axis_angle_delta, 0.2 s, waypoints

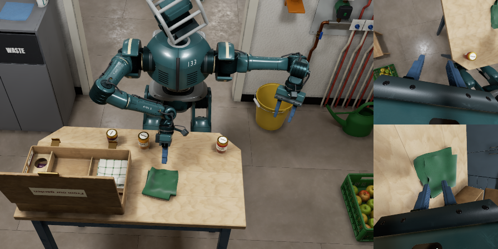R 445 -44 76, 64 -4 -77, 77 -5 64, 26. L 369 441 301, 34 -16 -93, -43 -90 0, 50. Base. Camera 1552 27 1586, -66 1 -75, -2 100 3

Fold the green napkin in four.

right position: 1.8 -0.3 0.2; rotation: 0.04 1.00 -0.08 6.1; gripper: 3.6
left position: 0.0 0.0 0.0
base: 0.0 0.0 0.0
